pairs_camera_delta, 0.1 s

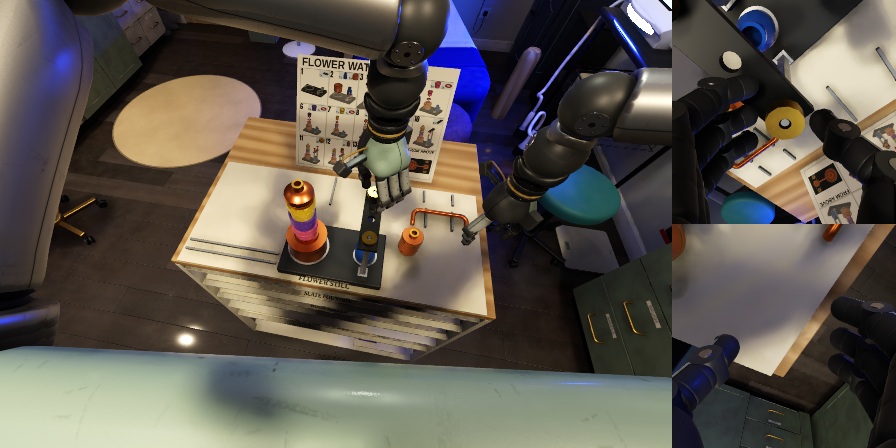R 318 19 606, 0 54 84, 93 -32 21, 64, tips 0 -41 145, 23 40 146, 0 40 147, -23 40 147. L 76 -64 553, 0 53 85, -53 -72 45, 36, tips 0 28 145, 23 -26 147, 0 -26 146, -23 -26 146. Base. Head 3 58. Camera 1516, 0 -53 -85

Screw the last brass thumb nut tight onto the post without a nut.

R: position x=+0 y=+0 z=+0 grip=+1 thumb thumb_x=+0 thumb_y=+0 thumb_z=+0 index index_x=+0 index_y=+0 index_z=+0 middle middle_x=+0 middle_y=+0 middle_z=+0 ring ring_x=+0 ring_y=+0 ring_z=+0 | L: position x=+1 y=+1 z=-1 rotation rx=-0.1 ry=-15.2 rz=-24.1 grip=+1 thumb thumb_x=+0 thumb_y=+0 thumb_z=+0 index index_x=+0 index_y=+0 index_z=+0 middle middle_x=+0 middle_y=+0 middle_z=+1 ring ring_x=+0 ring_y=-1 ring_z=+0 | base forward=+0 left=+0 turn_left=+0.0
